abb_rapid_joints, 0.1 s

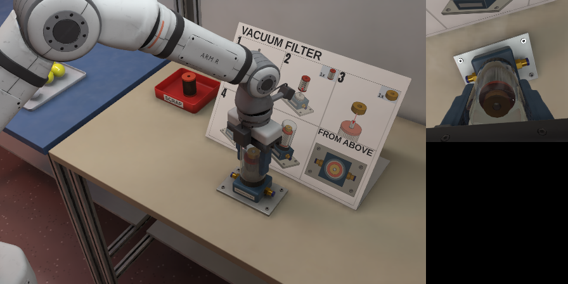R joints 46 45 83 0 52 165, 498 -448 97, 0 0 -100, -51 -86 0, 55. Torso joints 544. Base. Camera -204 -594 799, 71 24 -67, 29 -96 -3
MoveAbsJ [45.7,45.4,82.5,0.0,52.0,165.0], vmax, fine, tool0;
g_MoveTo 54.9;
Set_torso [544.3];
Set_base [0.0,0.0,0.0];

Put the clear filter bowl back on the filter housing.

MoveAbsJ [45.6,45.6,82.5,0.0,51.9,166.4], vmax, fine, tool0;
g_MoveTo 45.1;
